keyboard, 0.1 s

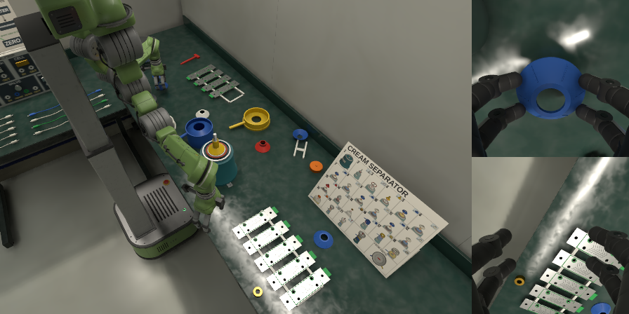R -109 931 512, 0 100 0, 42 0 91, 79, tips 19 -47 147, 18 48 147, -18 48 147, -18 -48 147. L -462 1093 1469, 0 100 0, -15 0 99, 54, tips 19 35 139, 18 -36 140, -18 -35 140, -18 36 140. Base. Camera 1919, -2 77 64, 100 2 0

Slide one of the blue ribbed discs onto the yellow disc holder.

R> x1 L> d12 r1 s8 e2 x15
